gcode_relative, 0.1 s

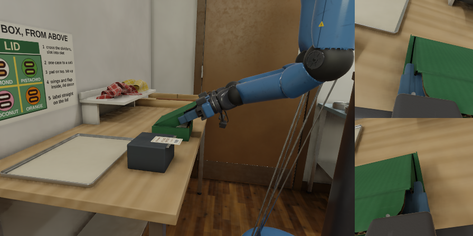R 515 -89 883, 86 19 -47, 19 -98 -4, 3. L 483 59 884, 86 19 -47, 23 -97 4, 2. Base. Camera 209 850 1100, 34 -91 -24, -93 -35 3

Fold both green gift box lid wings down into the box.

T1 G91 G1 X0.0 Y0.0 Z0.0 A0.0 B0.0 C0.0 S4.1
T2 G91 G1 X0.0 Y0.0 Z0.0 A0.1 B0.1 C0.0 S16.5
